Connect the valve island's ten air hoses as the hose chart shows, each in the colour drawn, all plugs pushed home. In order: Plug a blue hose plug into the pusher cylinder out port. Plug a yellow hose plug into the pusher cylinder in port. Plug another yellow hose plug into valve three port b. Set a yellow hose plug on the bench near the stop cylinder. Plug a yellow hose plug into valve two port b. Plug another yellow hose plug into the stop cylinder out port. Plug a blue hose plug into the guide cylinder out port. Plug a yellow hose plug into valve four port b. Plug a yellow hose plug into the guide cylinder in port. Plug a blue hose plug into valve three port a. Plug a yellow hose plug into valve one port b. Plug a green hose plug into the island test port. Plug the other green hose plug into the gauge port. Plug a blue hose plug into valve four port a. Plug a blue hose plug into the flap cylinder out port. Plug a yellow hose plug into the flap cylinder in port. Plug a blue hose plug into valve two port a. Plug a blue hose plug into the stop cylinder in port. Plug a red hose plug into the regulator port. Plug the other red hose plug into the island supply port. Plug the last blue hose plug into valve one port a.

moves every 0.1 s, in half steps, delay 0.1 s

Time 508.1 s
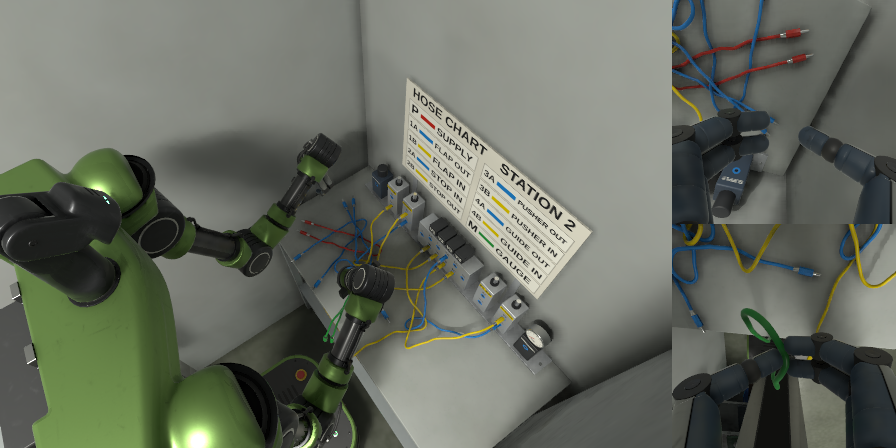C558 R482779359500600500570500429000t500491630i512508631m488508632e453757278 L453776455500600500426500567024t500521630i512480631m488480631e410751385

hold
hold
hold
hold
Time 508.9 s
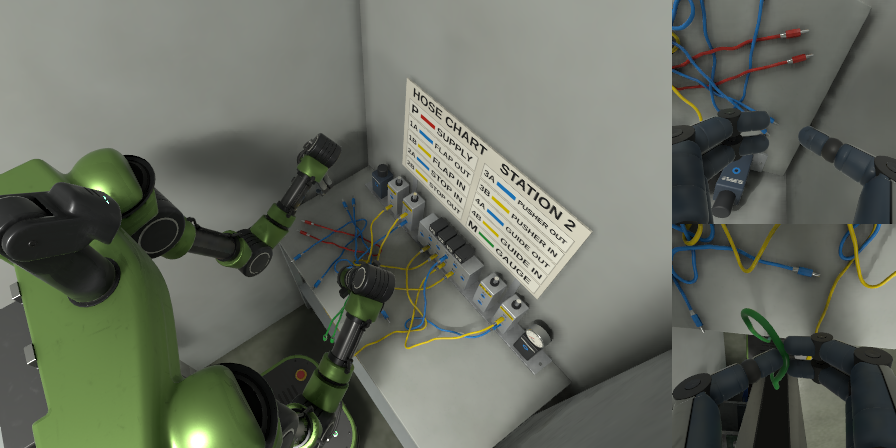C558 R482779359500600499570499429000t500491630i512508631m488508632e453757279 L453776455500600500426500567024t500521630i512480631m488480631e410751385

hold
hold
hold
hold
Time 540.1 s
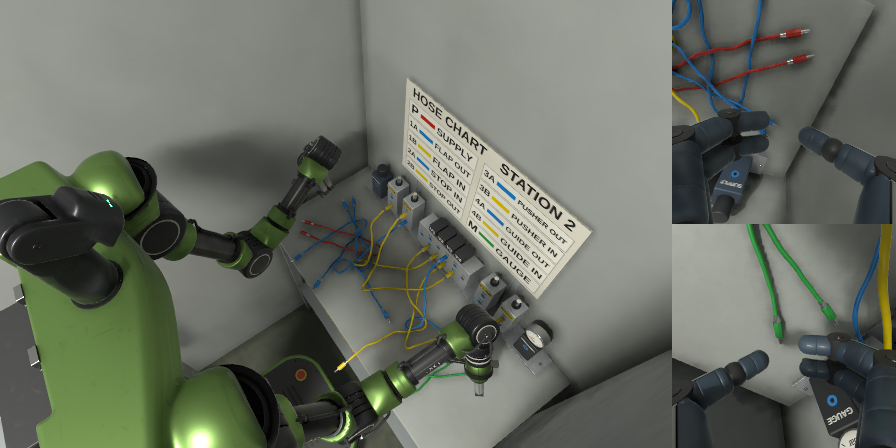C558 R560801316519598512510486599024t500479630i512520631m488520631e477754284 L452779455500600500426500567024t500521629i512480631m488480631e410754384

R500546500e502550502 L500546500e502548502
R498530498e502538502 L498530498e502536504
hold
hold
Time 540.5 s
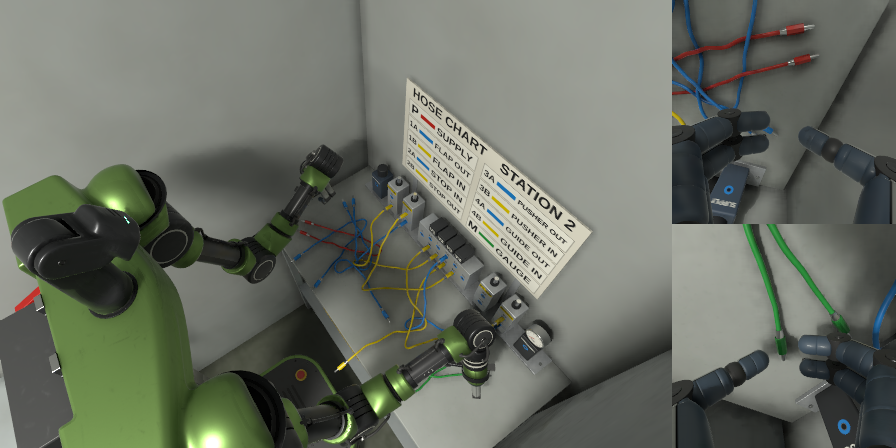C558 R560810316519598512510486599024t500479630i512520631m488520631e477763284 L453788455500600500426500567024t500521630i512480631m488480631e410763384

hold
hold
hold
R502502500498498502500
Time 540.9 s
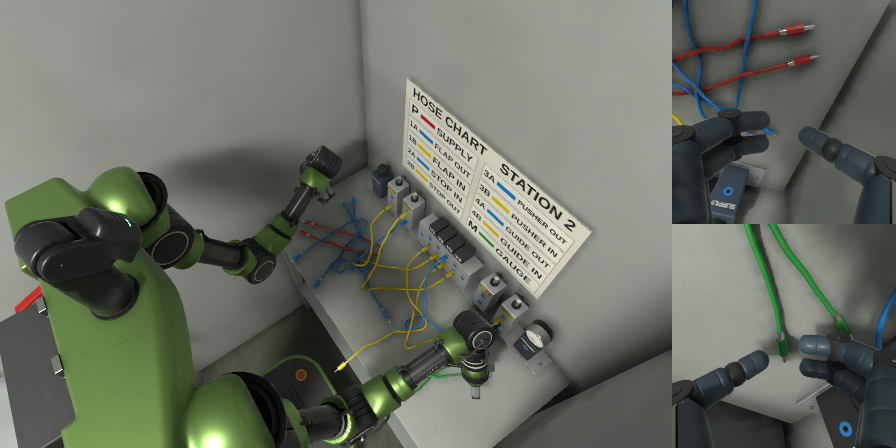C558 R560810316519598512510486599024t500479630i512520631m488520631e477764284 L453788455500600500426500567024t500521630i512480631m488480631e410764385

R506506499495498507500
R508512501492496513500
R510520501488496518500
R512526500486494520500
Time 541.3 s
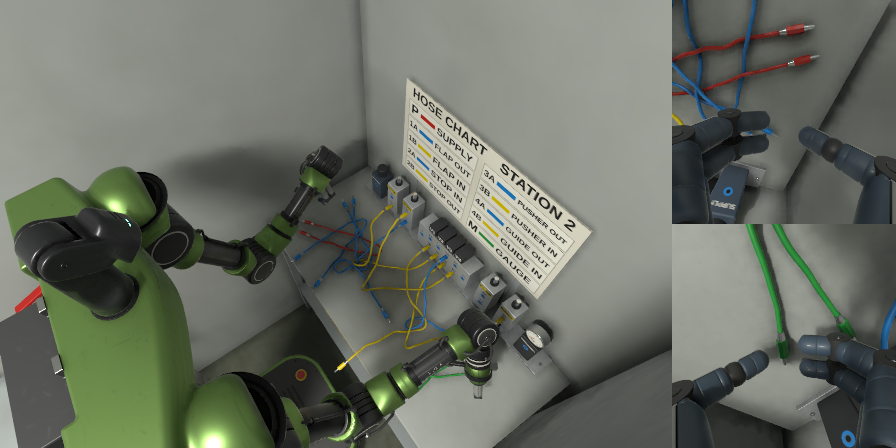C558 R561812316513599508509490599024t500479630i512520631m488520631e479762285 L453788455500600500426500567024t500521630i512480631m488480631e410764385

R512528500488494518500
R508530499490494513500
R504530500493496511500
R502528500
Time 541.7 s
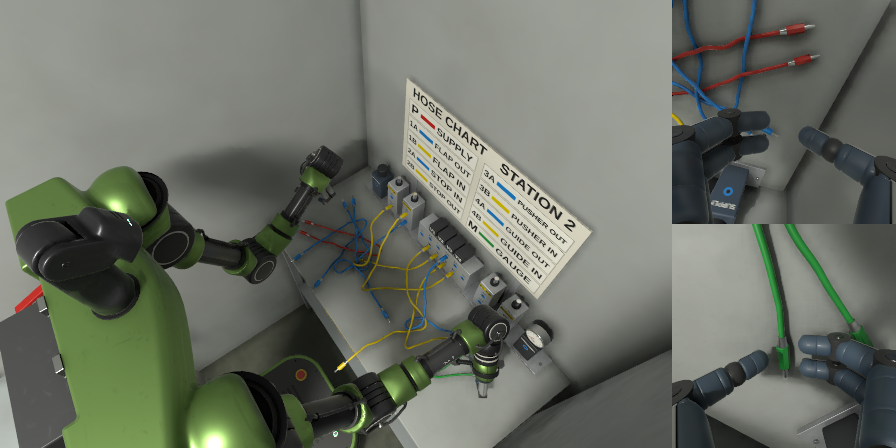C558 R562818316502600501506499600024t500479630i512520631m488520631e487758290 L453788455500600500426500567024t500521630i512480631m488480631e410764385

R500524500498500502500t500501500
R498518498t500503498i500498499m500498499
R498512498t500502500i500498500m500498500
Rt500502499i500498499m500498499
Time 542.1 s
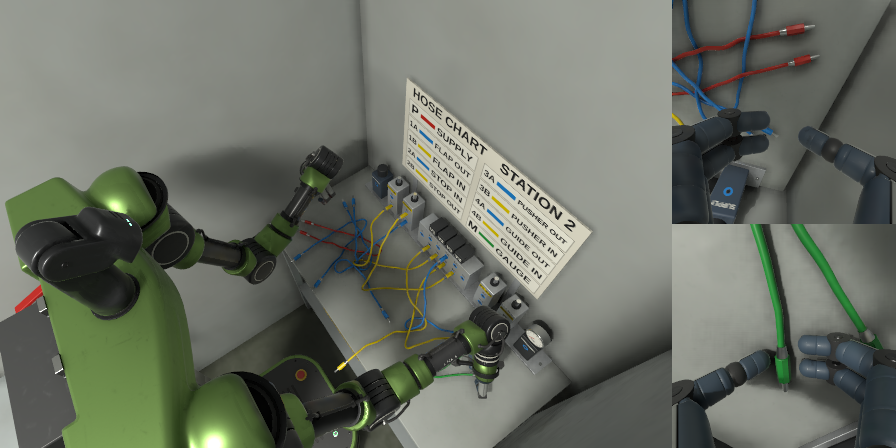C558 R563822317500600500505500600022t500480629i512520630m488520630e489756291 L453788455500600500426500567024t500521630i512480631m488480631e410764384

Rt500504499i500497499m500497499
Rt500506497i500496498m500496498
Rt500503499i500498499m500498499
Rt500504499i500496499m500497499
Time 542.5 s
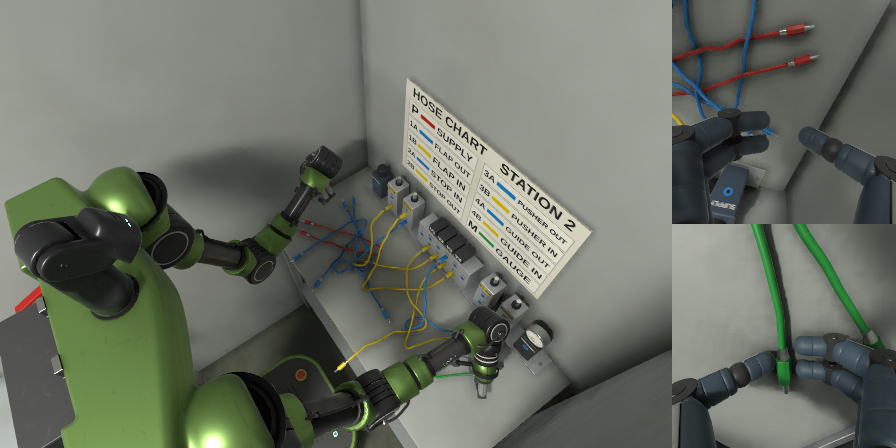C558 R563822317500600500505500600014t500485626i512516629m488516629e489756291 L453788455500600500426500567024t500521630i512480631m488480631e410764384

Rm500497500
Rt500503500i500497500
Rt500503500i500497500m500497500
Rm500497500
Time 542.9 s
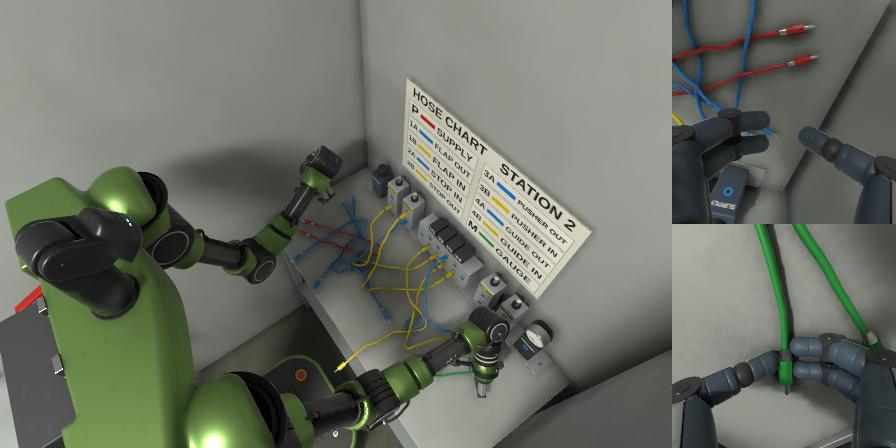C558 R563822317500600500505500600009t500488626i512513629m488514629e489756291 L453788455500600500426500567024t500521630i512480631m488480631e410764384

Rt500503499i500497499m500496499
Rt500503499
Ri500497499m500496499
hold
R500496498
